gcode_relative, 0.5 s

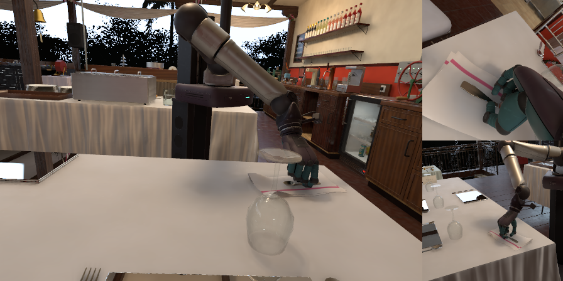R 551 -195 3, 0 0 -100, 85 -53 0, 6, tips 18 32 107, 18 60 108, 7 44 67, -10 42 59, -22 40 53. Camera 773 -811 285, -65 71 -27, 73 68 6

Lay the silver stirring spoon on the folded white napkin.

G91 G1 X-0.4 Y0.1 Z1.2 A0.0 B0.0 C0.0 S11.5
M100 (thumb) 0.2 -3.1 0.1
M100 (index) 0.0 1.8 0.0
M100 (middle) -1.0 -1.4 4.0
M100 (ring) 0.1 -0.9 2.5
M100 (little) 0.5 -1.0 2.9
